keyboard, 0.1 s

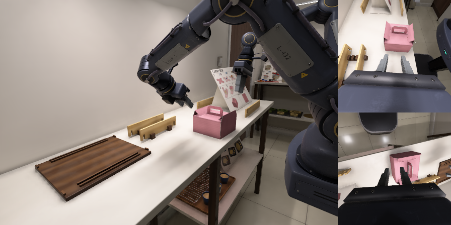R 322 149 852, -21 95 -22, -67 -31 -67, 30. L 60 172 704, 54 65 54, 71 0 -70, 36. Base. Camera 1179, -1 28 96, 100 4 0

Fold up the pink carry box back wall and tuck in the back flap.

esc
